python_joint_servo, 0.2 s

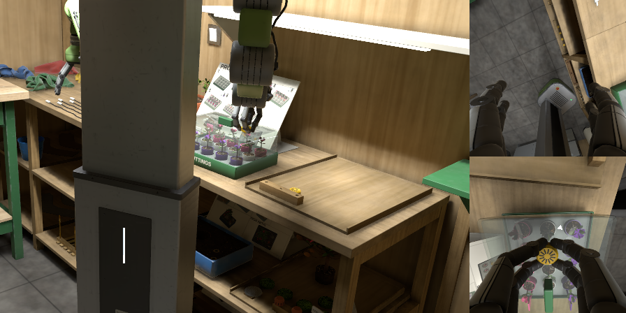R joints -16 -10 55 62 129 136 -14, 483 -77 980, 0 0 -100, -94 35 0, 3, tips 20 -7 145, 18 12 145, -18 13 145, -18 -15 146. L joints 46 -29 81 63 114 155 -163, 333 462 1058, 0 0 -100, 64 -77 0, 126, tips 18 74 147, 18 -74 147, -18 -74 147, -18 74 147. Torso joints 847. Base. Camera -1144 -560 1473, 90 29 -33, 33 -94 8
right.servo_j([-0.286, -0.173, 0.964, 1.081, 2.251, 2.381, -0.252])
right.gripper.move(0.003)
right.move_thumb(0.020, -0.007, 0.145)
right.move_index(0.018, 0.012, 0.145)
right.move_middle(-0.018, 0.013, 0.145)
right.move_ring(-0.018, -0.015, 0.146)
left.servo_j([0.807, -0.507, 1.419, 1.104, 1.984, 2.711, -2.840])
left.gripper.move(0.126)
left.move_thumb(0.018, 0.074, 0.147)
left.move_index(0.018, -0.074, 0.147)
left.move_middle(-0.018, -0.074, 0.147)
left.move_ring(-0.018, 0.074, 0.147)
torso.move(0.847)
base.move(0.000, 0.000, 0.000)

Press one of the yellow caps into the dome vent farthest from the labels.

right.servo_j([-0.286, -0.180, 0.967, 1.084, 2.246, 2.384, -0.254])
right.gripper.move(0.000)
right.move_thumb(0.018, 0.005, 0.138)
right.move_index(0.018, -0.011, 0.133)
right.move_middle(-0.018, -0.010, 0.134)
right.move_ring(-0.018, 0.010, 0.135)
left.servo_j([0.808, -0.512, 1.422, 1.106, 1.983, 2.712, -2.841])
base.move(0.000, 0.000, -0.001)
